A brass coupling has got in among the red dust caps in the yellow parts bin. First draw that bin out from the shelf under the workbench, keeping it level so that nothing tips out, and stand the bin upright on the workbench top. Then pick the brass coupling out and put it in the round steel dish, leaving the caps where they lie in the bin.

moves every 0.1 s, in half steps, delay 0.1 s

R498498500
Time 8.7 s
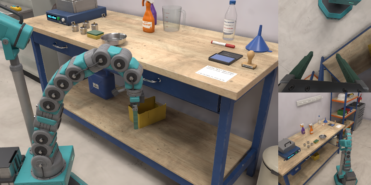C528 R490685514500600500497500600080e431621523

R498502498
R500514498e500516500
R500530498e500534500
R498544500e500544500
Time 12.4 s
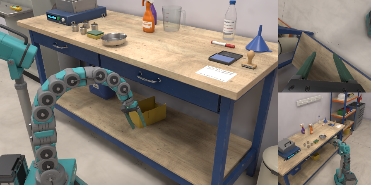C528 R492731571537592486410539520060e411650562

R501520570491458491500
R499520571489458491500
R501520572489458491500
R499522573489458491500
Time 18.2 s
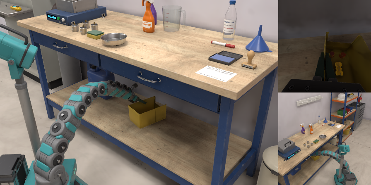C528 R502777711565565541554499416003e426705636

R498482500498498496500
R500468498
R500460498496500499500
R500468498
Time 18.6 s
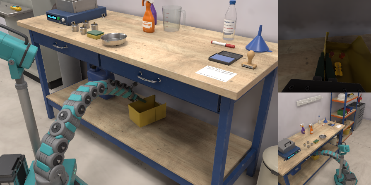C528 R502772711565564541555498416007e426702635

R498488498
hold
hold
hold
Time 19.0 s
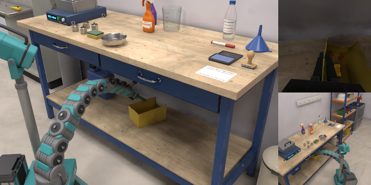C528 R502770711565565540554497416009e426702635

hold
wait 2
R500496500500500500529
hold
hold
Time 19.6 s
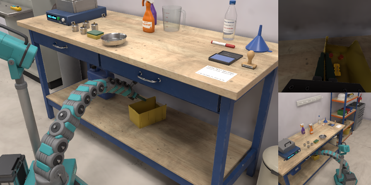C528 R502771711565565540554497416003e426702635

hold
hold
hold
hold
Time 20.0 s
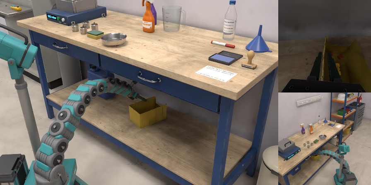C528 R502770711565565540554497416027e426702635

hold
hold
R501510496502504500500
R503526494504506501500
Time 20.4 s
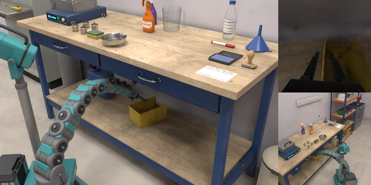C528 R502771711565564540554497416038e425702635

R505530493504506501500
R505520493504506501500
R501510496
hold
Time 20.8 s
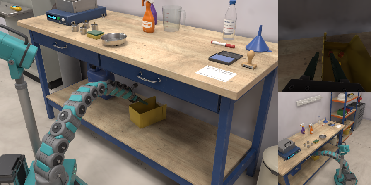C528 R503777710566564539550500414038e426705636

hold
R500496500500500500462
hold
hold
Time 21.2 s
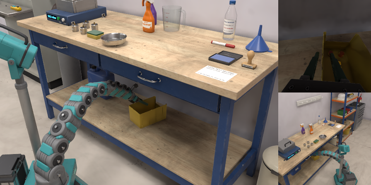C528 R503777710566564538550500414038e426705636

hold
hold
hold
hold
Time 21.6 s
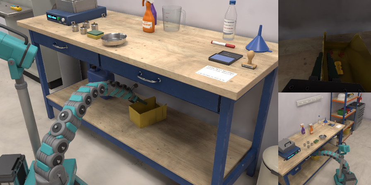C528 R503777710566564538550500414005e426706636

hold
hold
R500490498500500500500
R500482498498500498500
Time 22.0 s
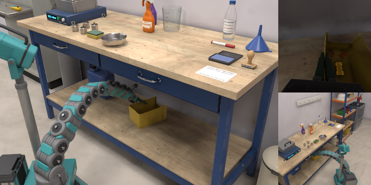C528 R503776710566564538551499414003e426705636

R498470498498502498500
R498462498496500497500
R498468500
R498484500
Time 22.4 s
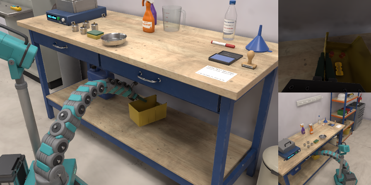C528 R503771709567564537550497414003e425702636

hold
hold
R500486484498502498500
R498478468
R497468448498504498500
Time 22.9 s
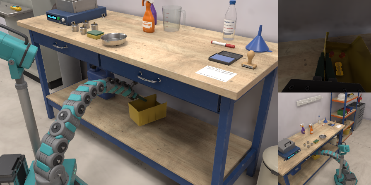C528 R503770707568564537550497413003e424700633

R497462432496506501500
R500468419496508501500
R500466419498508498500
R498472418496508501500
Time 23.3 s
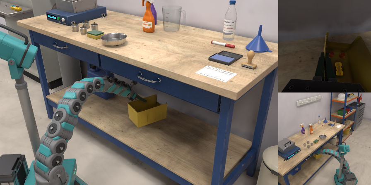C528 R503763692569564534546497411003e420689624

R494468420496510501500
R494472418496510501500
R494468420498510498500
R494468418496512501500
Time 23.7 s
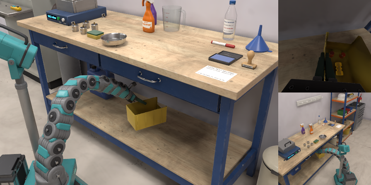C528 R502757675571564529540497409003e415681614

R494464420496512501500
R494462420498510500500
R494464422498510500500
R492462422498512500500
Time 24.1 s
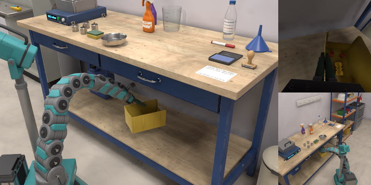C528 R501750658573564524533497406003e410673604

R490466421496512501500
R490466421496510499500
R490466421498510498500
R490472419498512500500
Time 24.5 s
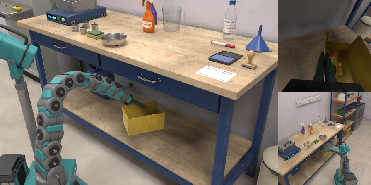C528 R500744643575564519527497404003e406668597

R488470419498512500500
R486472421496510501500
R484474419496512501500
R483474417498514500500
